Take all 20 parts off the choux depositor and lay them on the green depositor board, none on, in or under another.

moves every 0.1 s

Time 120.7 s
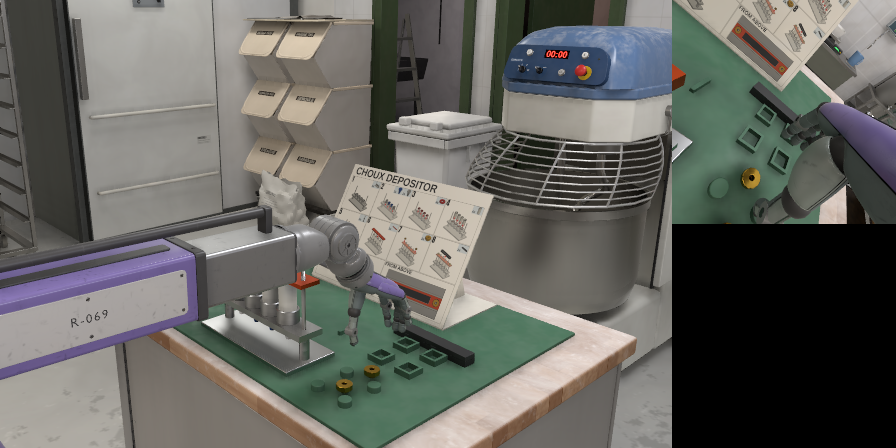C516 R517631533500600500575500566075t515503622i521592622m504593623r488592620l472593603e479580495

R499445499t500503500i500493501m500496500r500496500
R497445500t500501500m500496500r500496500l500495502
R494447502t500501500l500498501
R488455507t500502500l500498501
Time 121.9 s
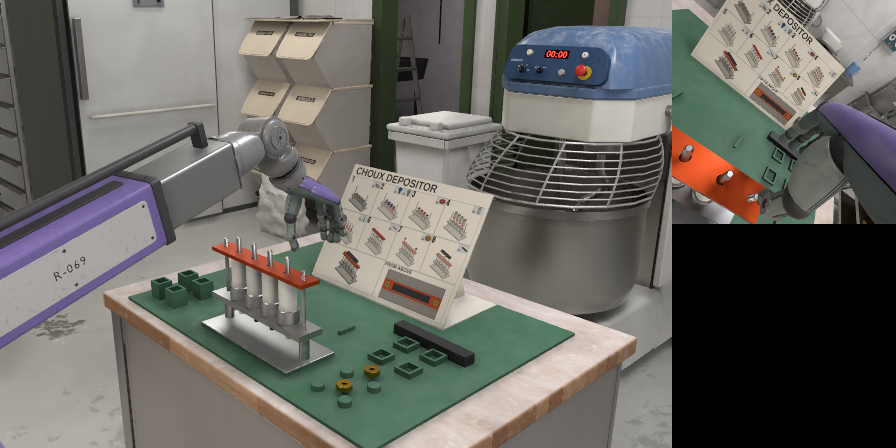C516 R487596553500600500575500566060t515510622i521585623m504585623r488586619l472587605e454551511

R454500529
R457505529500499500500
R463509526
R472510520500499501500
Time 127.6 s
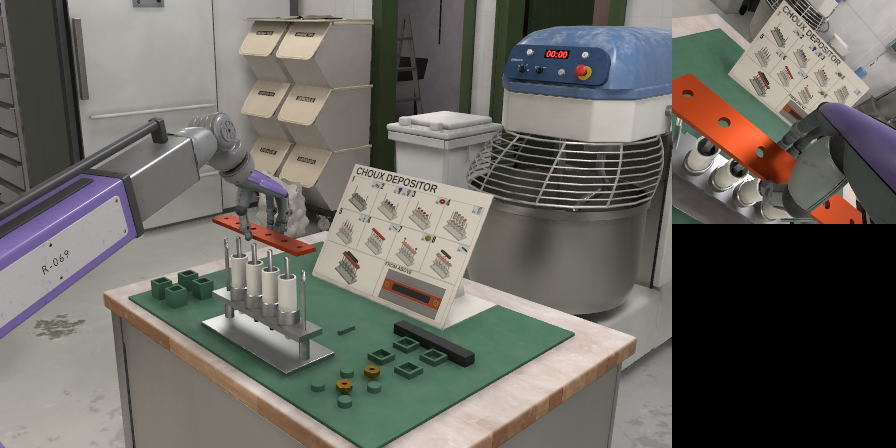C516 R465597568500600500574500567038t517518622i521572623m504571623r487571619l472566608e437552525

R506496493501504500500
R513494486501509500500t499528492
R521493479500514500500
R526494476500518500500
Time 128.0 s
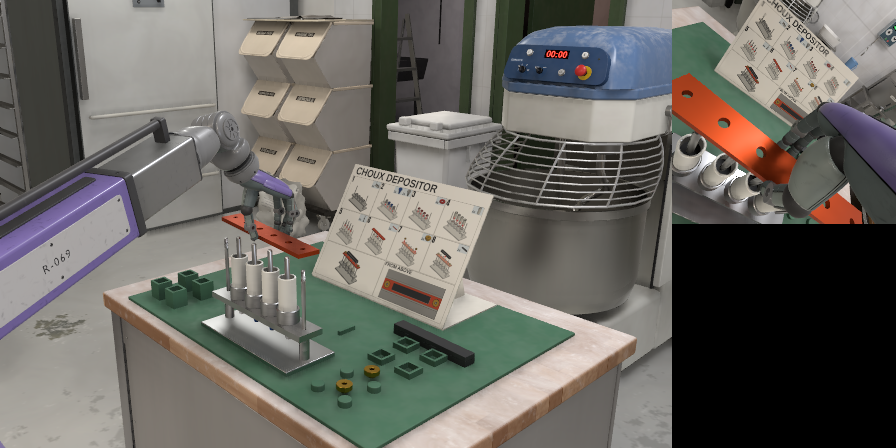C516 R470596564500600500581500559038t516518622i521571623m504571623r487571619l472566608e438552522

R529496474500520500500
R531498473500520500500
R531499473499520500500
R531499474499520500500
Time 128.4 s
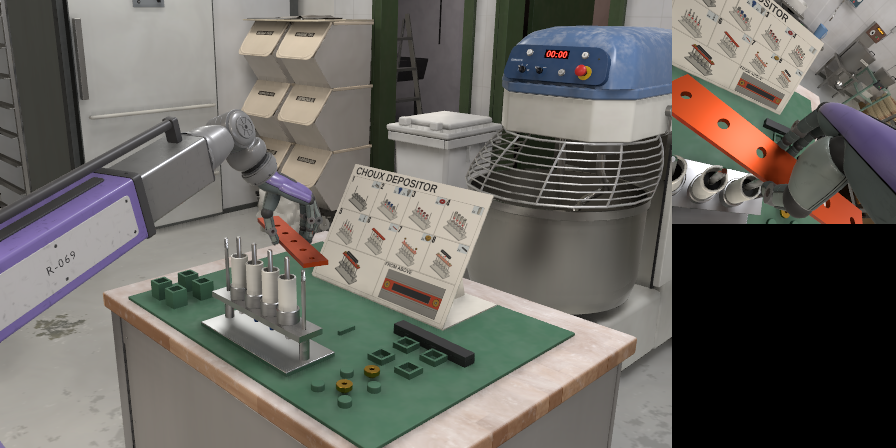C516 R480596555499600501592500538038t516518622i521571623m504571623r487571619l472566608e445551519

R530499475500520499500
R530499475500520499500
R529499475500520500500
R529499475499520500500
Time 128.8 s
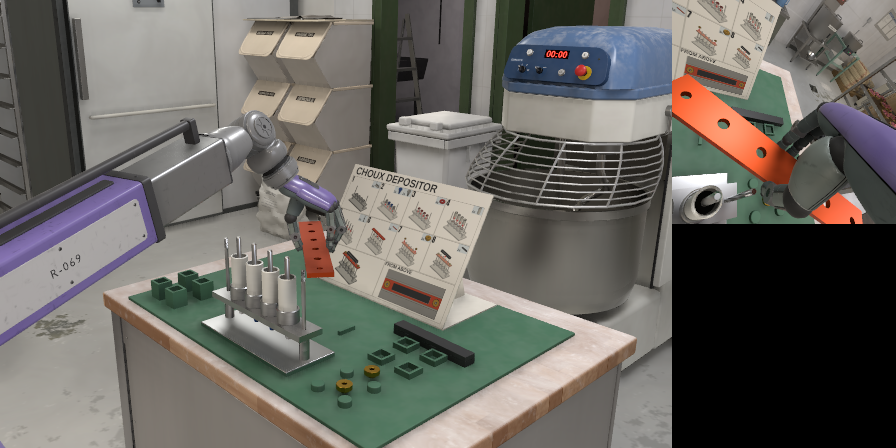C516 R493596545500600501600500509038t516518622i521571623m504571623r487571619l472566608e452551517

R529499475499520500500
R528499475500520500500
R529499475500520500500
R529499475499520499500
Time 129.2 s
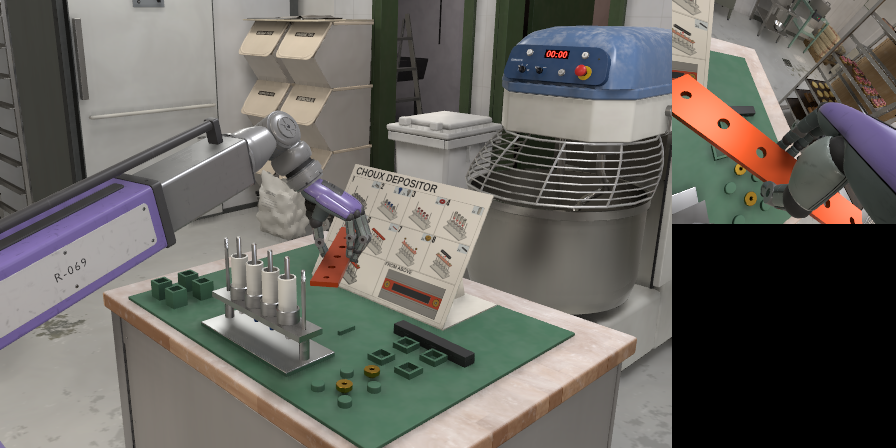C516 R503597536499600501599501485038t516518622i521571623m504571623r487571619l472566608e462551516

R529499475499520499500
R529499475500520500500
R529499475500520500500
R530500474500520500500
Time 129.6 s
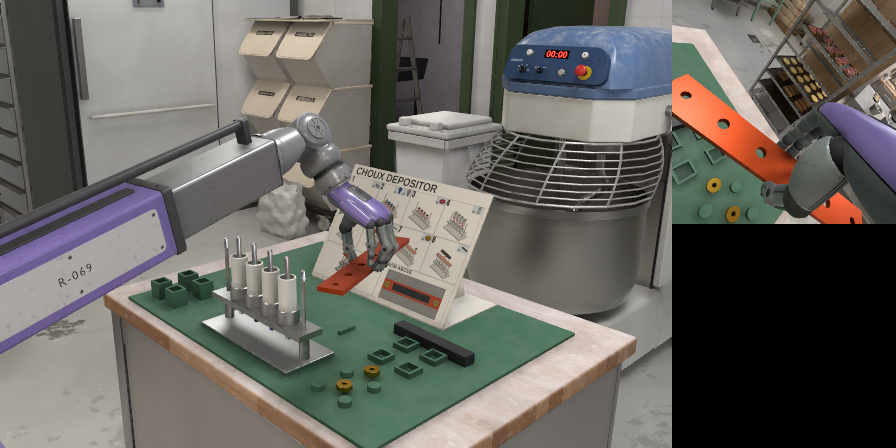C516 R516597526500600501589501455038t516518622i521571623m504571623r487571619l472566608e473552516

R529502475499519500500
R530506474500519500500
R528515476500518500500
R525525478500516500500
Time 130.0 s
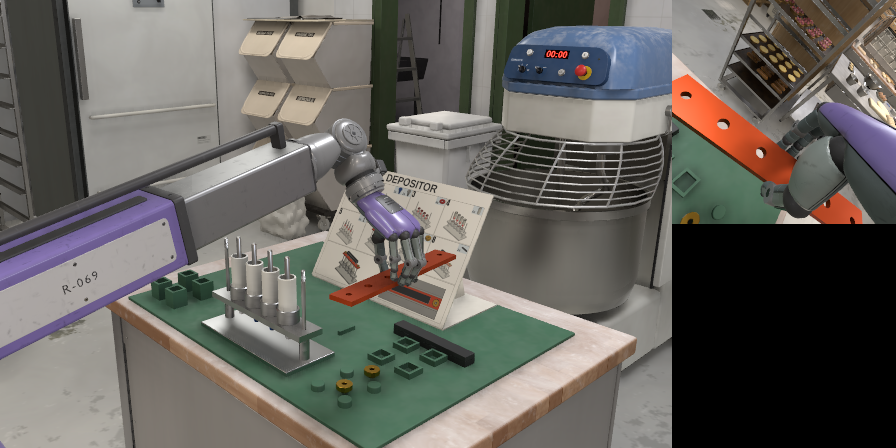C516 R527600516499600501575501434038t516518622i521571623m504571623r487571619l472566608e486554514

R519537483499512500500
R512546489499507500500
R505552494500503499500
R501554497
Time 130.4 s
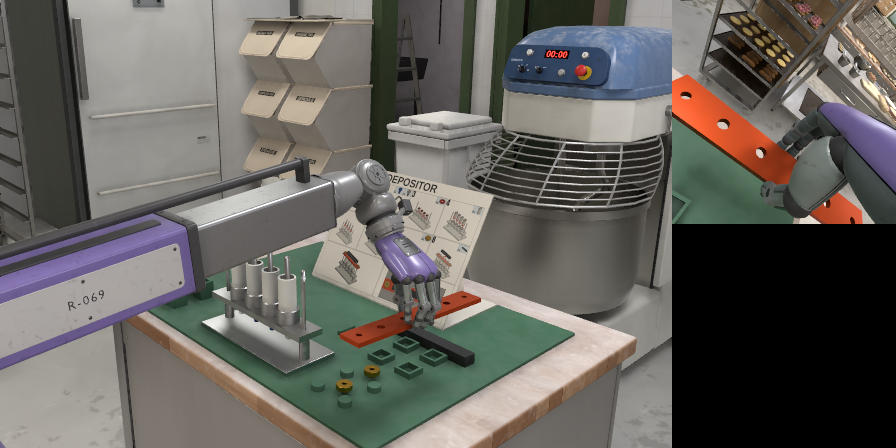C516 R533618511499600500566500425038t516518622i521571623m504571623r487571619l472566608e493570513

R500555498
R500554498500500500500
R500549498
R499540499
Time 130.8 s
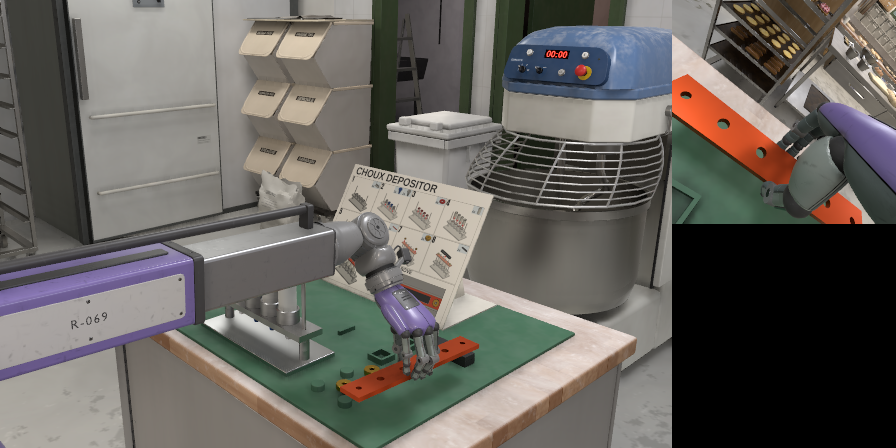C516 R533638511500600500566500425038t516518622i521571623m504571623r487571619l472566608e493589512

R499529499
R499520499
R500515499
R500512499
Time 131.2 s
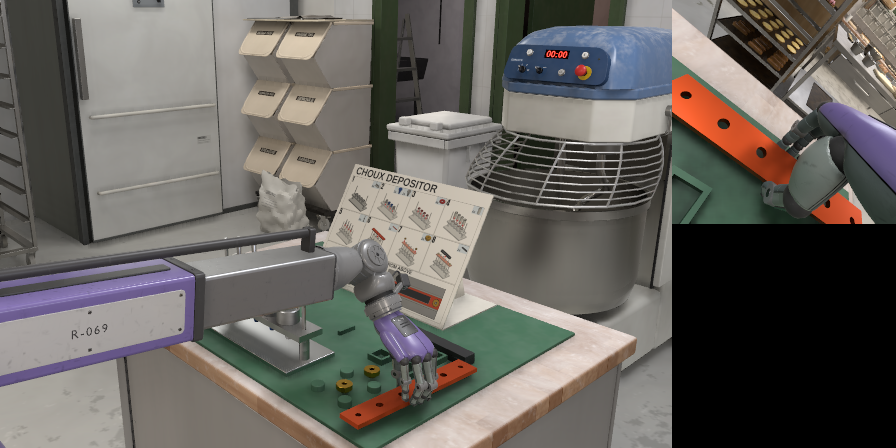C516 R533651511500600500566500425038t516518622i521571623m504571623r487571619l472566608e493597512

R500506499
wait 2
R499500499t499515497i500492499m500494498r500499500
Rt501500500i500501500m499500500r500499500
Rt500499500m500501500r500501500l500501500
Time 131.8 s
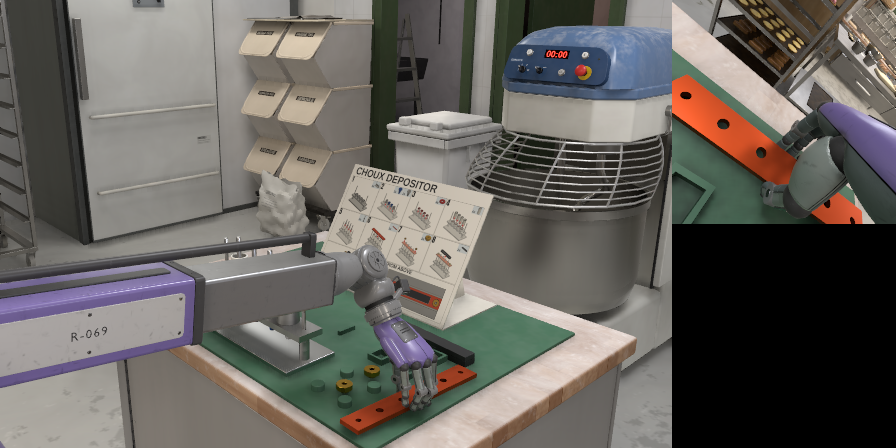C516 R533652511500600500566500425040t516517622i521572623m504571623r487571619l472566608e493599512

Rm500501500
R500500499t499500500i500501500m500501500r500502500l500502500
Rt500499500m500502500l500502500
Rt500495500i500505500m500506500r500505500l500506500
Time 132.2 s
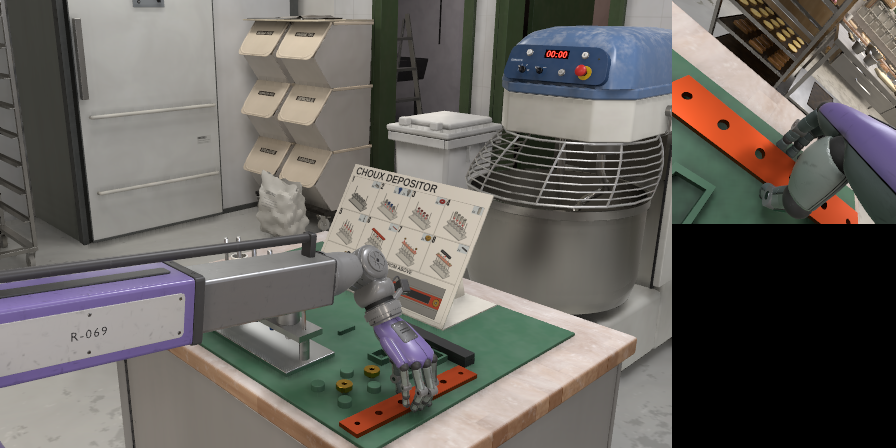C516 R533652511500600500566500425043t516515622i521574623m504573623r487573619l472569608e493599512

Rt499493500i500508500m500512500r500508500l501509499
Rt499491499i500510500m500515499r500511500l501514498
Rt499490499i500508500m500515499r500509500l500513498
Rm500507500r500506500l499510498
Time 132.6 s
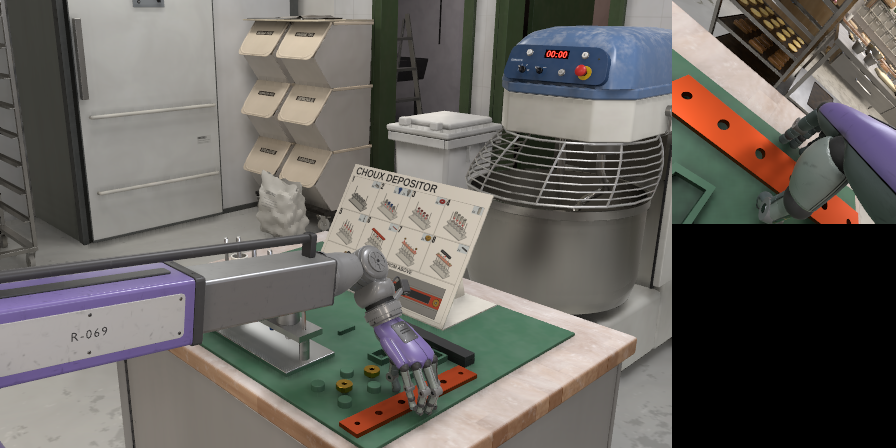C516 R533653511500600500566500425067t515505621i521585623m504590622r487585619l473584606e493599512

Rm500499501
Rt500501500m500496500
Rt500504501m500495500
Rt500505501
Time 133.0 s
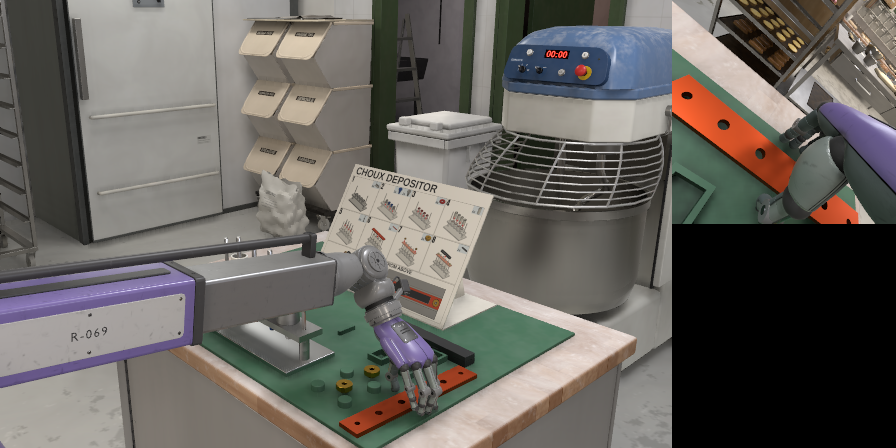C516 R533653511500600500566500425066t515505622i521586623m504587623r487586619l472587605e493599512

Rt500502501i500501500
Rt501513499i500494500m500496499
Rt501524497i499487500m500493499
Rt501526496i499487500
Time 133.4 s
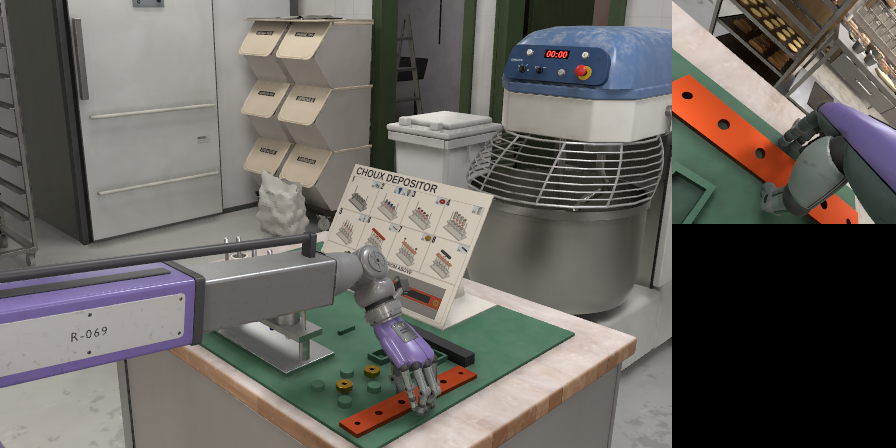C516 R533653511500600500566500425044t516519621i521577623m504581622r487586619l472587605e493599512

Rt499492501i500506500m500504501
R500496498t499485501i501510500
R500491498t499483501i501510499
R500484499t500492500i500503500
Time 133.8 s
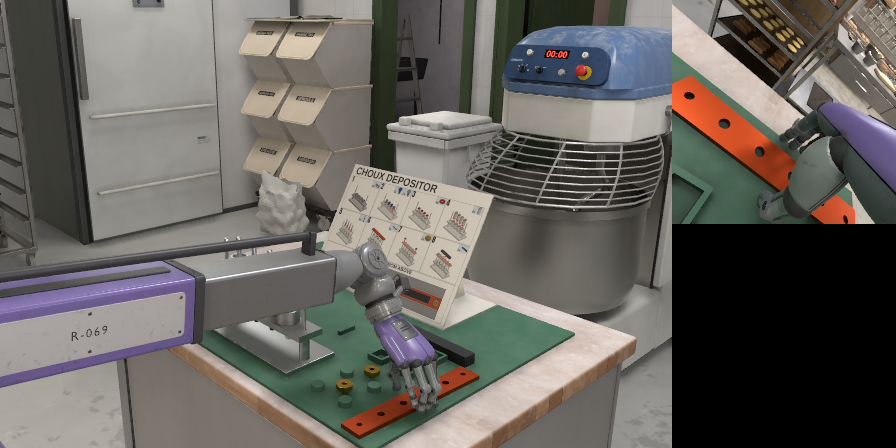C516 R533651511500600500566500425065t514507622i521587623m504586623r487586619l472587605e493598512

R500477499t501500500
R499475499
R499479499t500503500i500499500
R500486499
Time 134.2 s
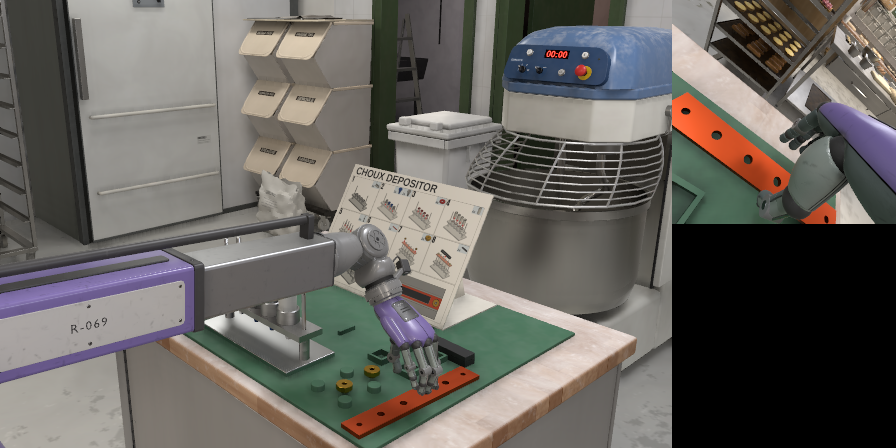C516 R533642511500600500566500425062t515509622i521586623m504586623r487586619l472587605e493591512

R500493499
hold
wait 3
Rt500499500i500501500m500499500
Rt500495500i499506499m500489497r500495500l500499500
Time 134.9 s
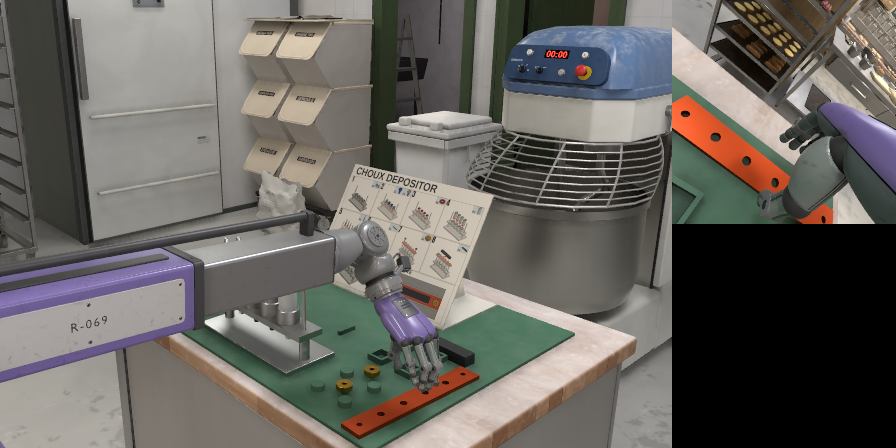C516 R533642511500600500566500425062t515509622i521587623m504585623r487586619l472587605e493590512

Rt500489501i497511498m501470489r501477495l502485502
Rt500484500i495514496m502459474r502459481l505465496
Rt500486499i496512496m502467472r503456468l508453477
Rm501483482r501470466l507463469
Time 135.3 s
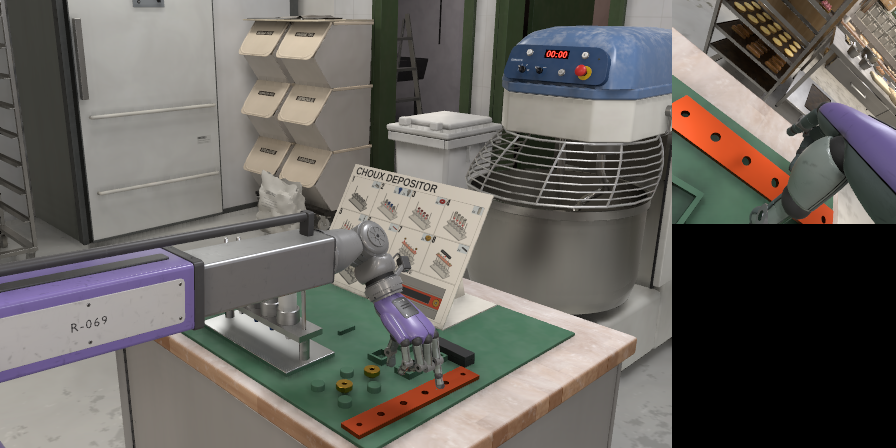C516 R533642511500600500566500425064t515494623i516601620m505544600r489546602l477551600e493590512

Rm501495493l504483475
Rm500496492l502495488
Rr501499497l502498495
R500494499500499500500t500505500i499497501r500499498l502499494
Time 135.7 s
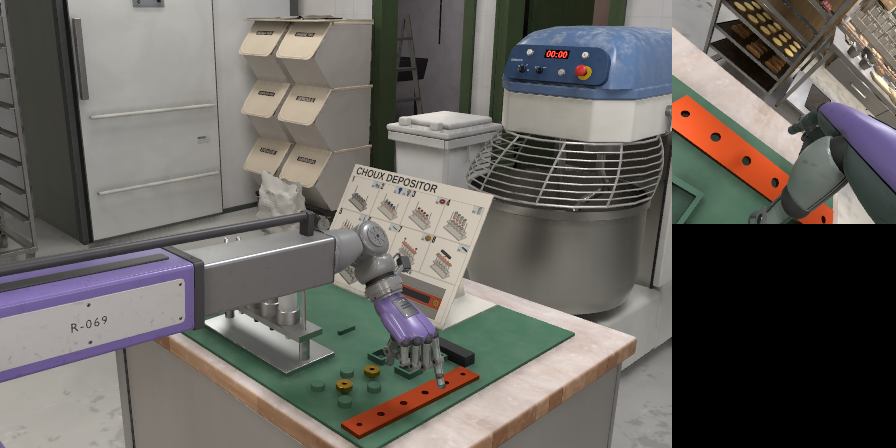C516 R533642511500600500566500425065t515490622i516604619m506537587r491532579l480533575e493590512

R499485499500497500500t500508500i499494502m500499499
R499472500500493500500t500510500i500491502
R498458500500489500500t500510500i500490502
R498447500500486500500t500511500i500491502l501500500
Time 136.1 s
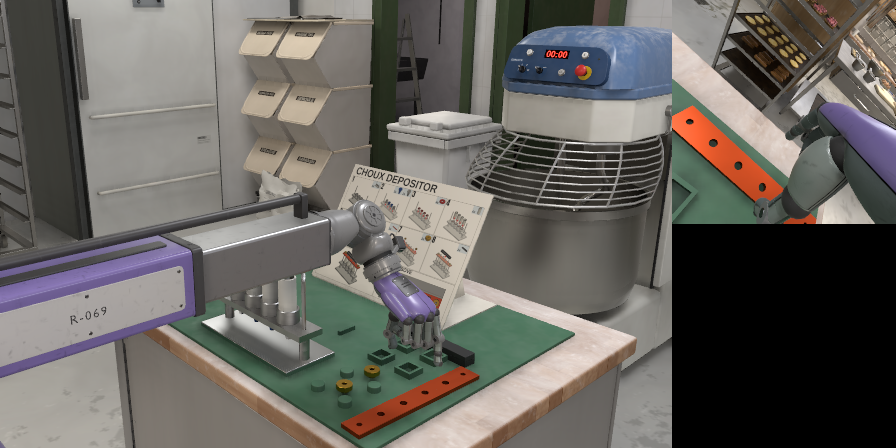C516 R533629511500600500574500433047t515503622i515593621m506536587r491531578l481533570e492582511

R498441500501484500500t500511500i500496501
R497441502501483500500t500510500i500496501
R493444505500481500500t500507500i500494501
R487451508500480499500t500505500i500491501
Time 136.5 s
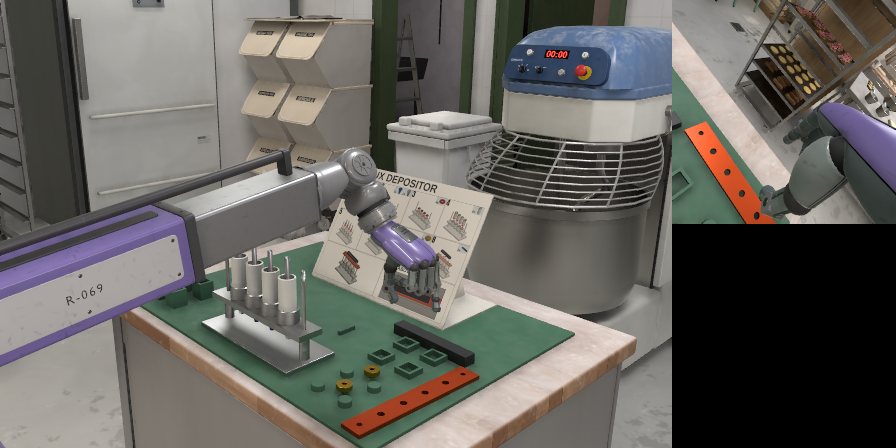C516 R531610513499600500586501449033t515513622i515587622m506536587r491531578l481533570e487562506

R481460512500480499500t500504500i500490500
R477470515501480500500t500504500i500489500
R473479518500480500500t500504500i500489500
R470487520500479500500t500505500i500491500
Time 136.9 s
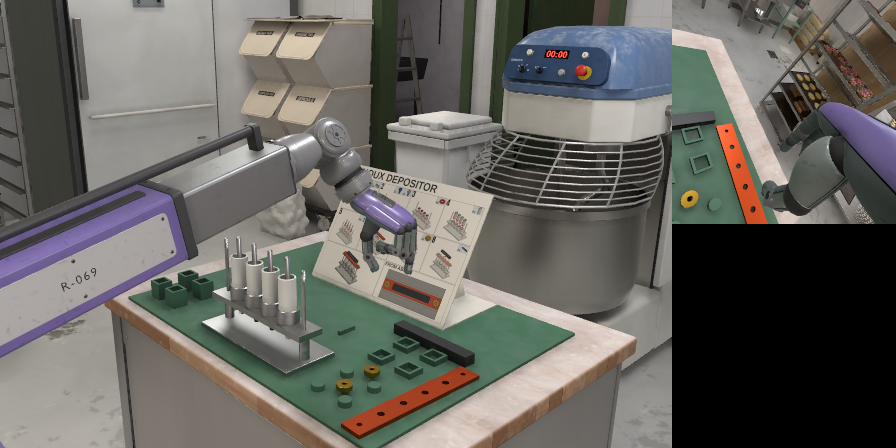C516 R522596520500600500598500479020t515519622i515572623m506536587r491531578l481533570e478552505

R467492521500479500500t500506500i500496500
R466496522501479501500t500506500i500496500
R466497523501479500500t500503500
R466498523501480500500t500504500
